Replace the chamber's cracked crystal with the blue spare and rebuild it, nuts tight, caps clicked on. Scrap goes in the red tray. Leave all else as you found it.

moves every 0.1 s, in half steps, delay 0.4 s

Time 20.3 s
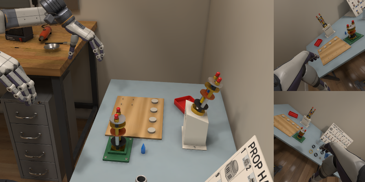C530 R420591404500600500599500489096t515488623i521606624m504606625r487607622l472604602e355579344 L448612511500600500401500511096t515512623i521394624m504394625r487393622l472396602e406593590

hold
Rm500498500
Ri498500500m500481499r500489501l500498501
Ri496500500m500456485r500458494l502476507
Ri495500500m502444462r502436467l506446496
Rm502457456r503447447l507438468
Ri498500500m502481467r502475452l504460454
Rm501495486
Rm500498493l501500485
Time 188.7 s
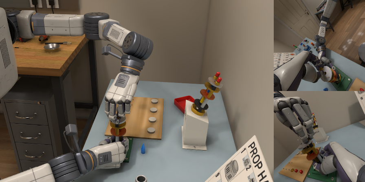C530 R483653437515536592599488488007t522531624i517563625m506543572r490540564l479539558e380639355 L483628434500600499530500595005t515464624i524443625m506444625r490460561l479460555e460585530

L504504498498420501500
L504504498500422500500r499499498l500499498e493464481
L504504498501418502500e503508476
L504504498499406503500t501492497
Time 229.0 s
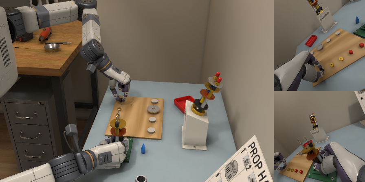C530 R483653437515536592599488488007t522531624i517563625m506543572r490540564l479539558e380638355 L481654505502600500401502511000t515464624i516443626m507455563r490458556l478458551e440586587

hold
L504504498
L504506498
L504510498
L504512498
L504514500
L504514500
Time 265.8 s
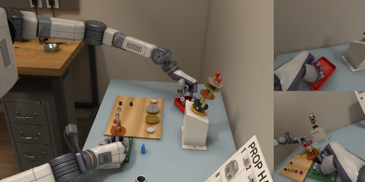C530 R483653437515536592599488488007t522531624i517563625m506543572r490540564l479539558e380638355 L549657501500582442400502503002t516467624i516442626m506456566r490458560l478459553e451606565

Lt500499500i500501500
Lt500502500i500498500
Lt500504500i499496500
Lt500509500i499490500m500500502r500501502l500500501
Lt500507500i499491500m500499503r500500502l501502503
Li500494500m500499504r500500503
Lt500501500m500499503r499500503l500501504
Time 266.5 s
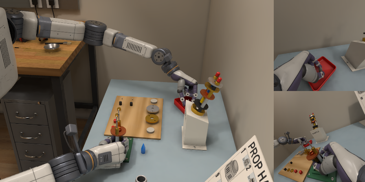C530 R483653437515536592599488488007t522531624i517563625m506543572r490540564l479539558e380638355 L549658501500582442400502503004t516468625i516440626m506456567r490458560l478459553e451607564

Lm500500502l500500503
Lm500500502r500500502l500500502
Lm500500502l501500501
L502498499m500500502r500501501
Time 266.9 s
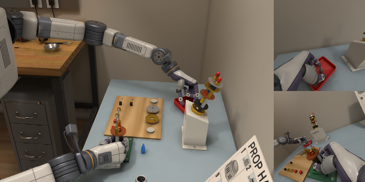C530 R483653437515536592599488488007t522531624i517563625m506543572r490540564l479539558e380638355 L549658501500582442400502503016t515475625i515431626m506456570r490458562l479461556e451607565

L502494499m500500502r500501501l500500501
L504488500l500500501
L504484500m500501501r500501501
L504472500
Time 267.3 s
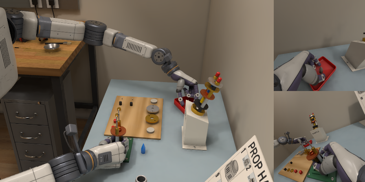C530 R483653437515536592599488488007t522531624i517563625m506543572r490540564l479539558e380638355 L549657501500582442400502503017t515475625i515431626m506456572r490459565l479461559e451606565

L498462496500502500500
L490452489500504500500
L472450476500510500500e497470521
L452446459500518500500e495470525
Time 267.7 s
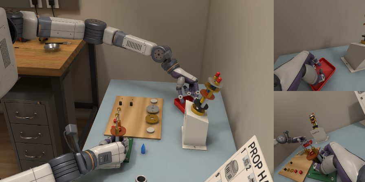C530 R483653437515536592599488488007t522531624i517563625m506543572r490540564l479539558e380638355 L549653502500582442400502502016t515475625i515431626m506457574r490460566l479461560e451604566

L433452440501528502500e493474522
L422458425501536502500e494482514
L418464414501540502500
L423470411498542501500
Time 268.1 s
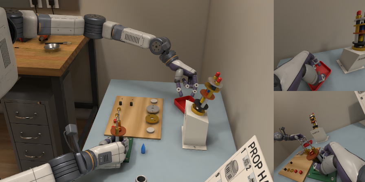C530 R483653437515536592599488488007t522531624i517563625m506543572r490540564l479539558e380638355 L543643497497582442400503509016t515475625i515431626m506457574r490460566l479461560e450599570

L429476404498544501500
L438484404501542502500
L445490400501542502500e523504443
L454496400500544500500e526506428
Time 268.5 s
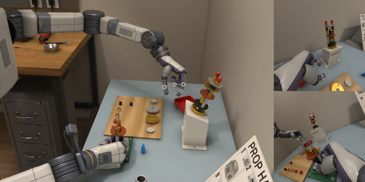C530 R483653437515536592599488488007t522531624i517563625m506543572r490540564l479539558e380638355 L526634481482582446406503534016t515475625i515431626m506457574r490460566l479461560e450596571

L463500400498544501500e526510415
L467506400499542503500e524514402
L472512400501540502500e520512393
L476518409500538500500e514510394
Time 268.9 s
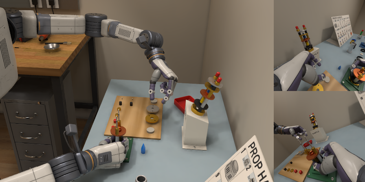C530 R483653437515536592599488488007t522531624i517563625m506543572r490540564l479539558e380638355 L514631462467582453420502560016t515475625i515431626m506457574r490460566l479461560e455598560

L484526425500530500500
L489534443500524500500
L494538462500516500500
L499544480
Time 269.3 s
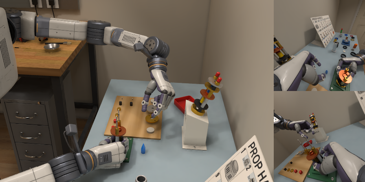C530 R483653437515536592599488488007t522531624i517563625m506543572r490540564l479539558e380638355 L506633444455582464440502580016t515475625i515431626m506457574r490460566l479461560e459600540

L504546494
L506548499
L504546500
L504546498
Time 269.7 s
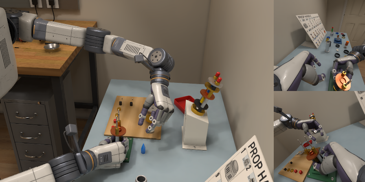C530 R483653437515536592599488488007t522531624i517563625m506543572r490540564l479539558e380638355 L504639435451582470451502587016t515475625i515431626m506457574r490460566l479461560e459603527

L504544498
L504542500
L504534500
L504524500
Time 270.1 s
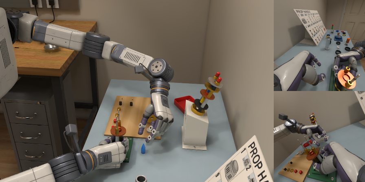C530 R483653437515536592599488488007t522531624i517563625m506543572r490540564l479539558e380638355 L504647435451582470451502587016t515475625i515431626m506457574r490460566l479461560e458606526

L504514498
L504510498
hold
hold
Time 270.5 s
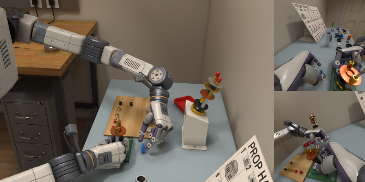C530 R483653437515536592599488488007t522531624i517563625m506543572r490540564l479539558e380638355 L504654435451582470451502587016t515475625i515431626m506457574r490460566l479461560e456611524

hold
L500508500
L498514501
L498520501
L500518500
L504516498
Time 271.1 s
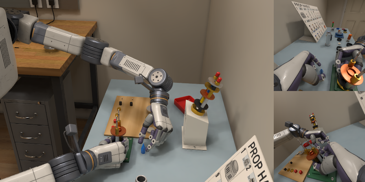C530 R483653437515536592599488488007t522531624i517563625m506543572r490540564l479539558e380638355 L504655435451582470451502587016t515475625i515431626m506457574r490460566l479461560e456611524

L504512500e503496496
hold
hold
hold
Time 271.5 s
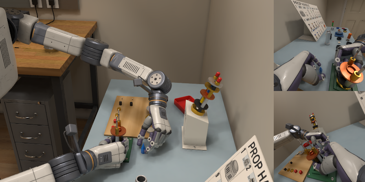C530 R483653437515536592599488488007t522531624i517563625m506543572r490540564l479539558e380638355 L503658435451582470451502587016t515475625i515431626m506457574r490460566l479461560e456613524

Lt500494500i500506500
hold
Li500506500
Lt499495500i500507500
Lt499495500i500506500
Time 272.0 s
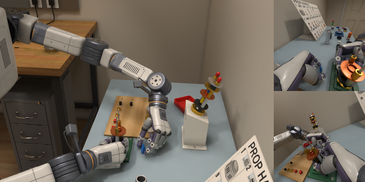C530 R483653437515536592599488488007t522531624i517563625m506543572r490540564l479539558e380638355 L503659435451582470451502587016t515475625i515431626m506457574r490460566l479461560e456612524

Lt500495500i501507500
Li501506500
Lt500496498i501506498
Lt501491497i502510496m500500498r500500498l500500498
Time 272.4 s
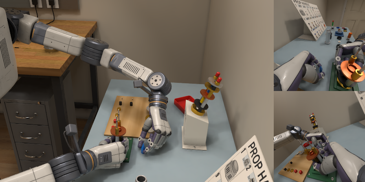C530 R483653437515536592599488488007t522531624i517563625m506543572r490540564l479539558e380638355 L503659435451582470451502587005t515468625i515439626m506457574r490460566l479461560e456612524

Lt501487496i502512495m500500497r500500497l501500497
Lt501487496i502511496m500500497
Lt501486496m500500497r500500497l501499497
Lt501487496m500500497r500500497
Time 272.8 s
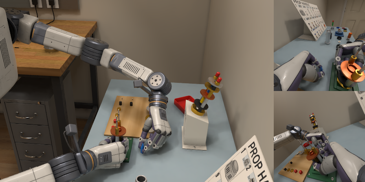C530 R483653437515536592599488488007t522531624i517563625m506543572r490540564l479539558e380638355 L503659435451582470451502587002t515467625i516443626m506457574r490460566l479461560e456612524

Li501511496m500500497l500500498
Lm500500497r500500497l500500498
hold
L504500498m500500497r500499497l500499498
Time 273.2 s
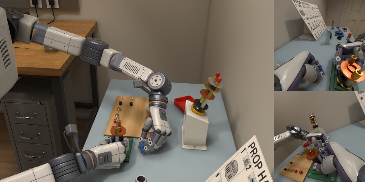C530 R483653437515536592599488488007t522531624i517563625m506543572r490540564l479539558e380638355 L503659435451582470451502587001t515466624i517443626m506457570r490460562l479460556e456612524

L504494498
L504484498
L504472500m500499498r500499498l500499498
L503464501
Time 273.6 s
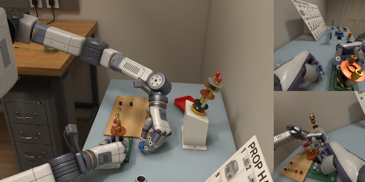C530 R483653437515536592599488488007t522531624i517563625m506543572r490540564l479539558e380638355 L503659435451582470451502587001t515466624i516443626m506457567r490460559l479460554e456612524

L503462501
L504460498m500499498r499498499
L504460498
L504460498
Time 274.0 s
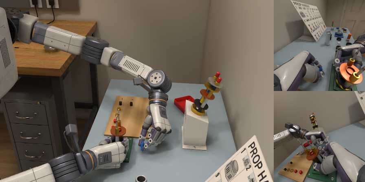C530 R483653437515536592599488488007t522531624i517563625m506543572r490540564l479539558e380638355 L503655435451582470451502587001t515466624i516443626m506456565r490459557l478459552e457611525

L504462500
L504458500
L501452502
L496442502500494500500e507466528
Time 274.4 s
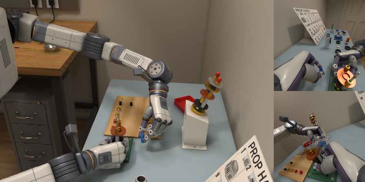C530 R483653437515536592599488488007t522531624i517563625m506543572r490540564l479539558e380638355 L503646435451582470451502587002t515466624i516443626m506455563r490457556l478458551e458606528

L486432503500488500500e507458548
L471426506500476500500
L454426510501466502500
L442438514501458502500
